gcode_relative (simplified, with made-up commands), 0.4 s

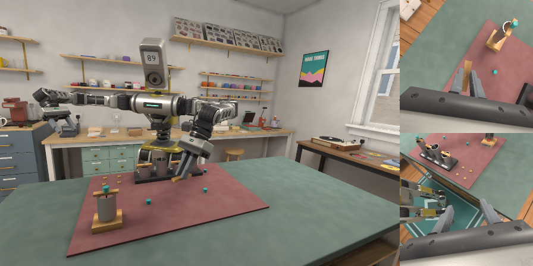R 408 -303 1055, 12 68 -72, 99 -17 0, 60. L 610 341 1014, 41 -29 -87, -58 -81 0, 15. Base. Camera 1123 491 1269, -96 -19 -22, -21 98 6

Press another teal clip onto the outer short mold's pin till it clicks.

T1 G91 G1 X-0.2 Y0.8 Z-0.1
T2 G91 G1 X-0.6 Y0.8 Z-0.2 A0.0 B0.0 C0.5 S9.5
M100 (base) 0.0 0.0 13.1
